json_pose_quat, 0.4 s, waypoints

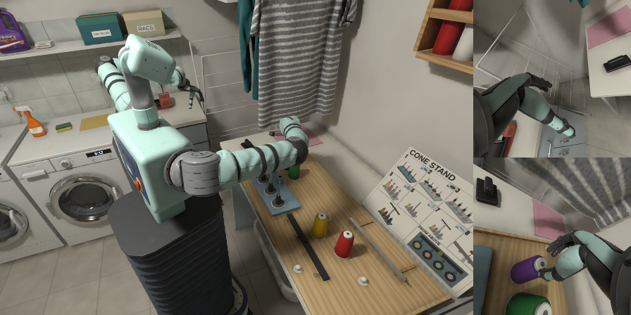R 610 -17 140, 0 0 -100, 85 52 0, 36, tips 12 15 105, 20 63 106, 5 64 105. L 382 443 290, 0 0 -100, -94 -34 0, 81, tips 13 10 103, 18 -89 104, 3 -90 105. Base. Camera -172 -702 861, 45 66 -60, 80 -60 -6
{"right": {"position": [0.610, -0.017, 0.140], "rotation": [0.001, 0.488, 0.873, 0.001], "gripper": 0.036, "thumb": [0.012, 0.015, 0.105], "index": [0.020, 0.063, 0.106], "middle": [0.005, 0.064, 0.105]}, "left": {"position": [0.382, 0.443, 0.290], "rotation": [0.001, 0.820, -0.573, 0.000], "gripper": 0.081, "thumb": [0.013, 0.010, 0.103], "index": [0.018, -0.089, 0.104], "middle": [0.003, -0.090, 0.105]}, "base": [0.000, 0.000, 0.000]}

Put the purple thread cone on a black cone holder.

{"right": {"position": [0.607, -0.016, 0.099], "gripper": 0.060, "thumb": [0.012, 0.004, 0.105], "index": [0.020, 0.076, 0.106], "middle": [0.005, 0.075, 0.105]}}
